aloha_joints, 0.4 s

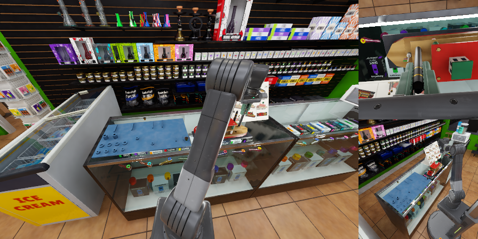R joints 29 37 54 0 89 -41, 537 -335 199, 0 0 -100, -22 97 0, 13. Torso joints 480. Head 4 36. Camera -81 4 579, 81 6 -59, 7 -100 0
[0.499, 0.640, 0.941, -0.002, 1.554, -0.724, 0.12, 0.480, 0.069, 0.628]

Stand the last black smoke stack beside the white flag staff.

[0.489, 0.652, 0.932, -0.007, 1.560, -0.715, 0.11, 0.480, 0.071, 0.628]
